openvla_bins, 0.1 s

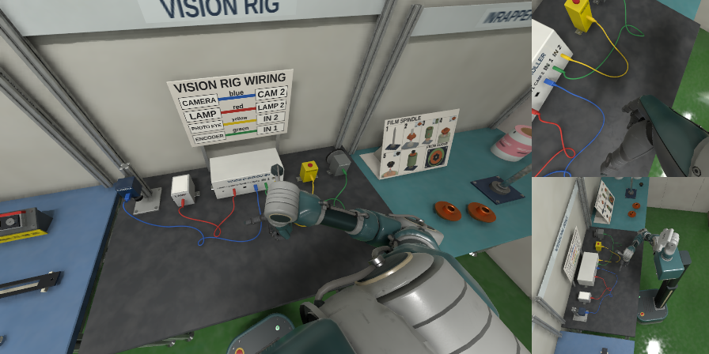R -7 151 601, -63 42 66, 78 28 56, 70, tips 15 -12 123, 15 101 125, 6 44 74, -10 41 66, -22 39 59. Base. Camera 712, 0 -64 -77

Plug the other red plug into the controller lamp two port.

done
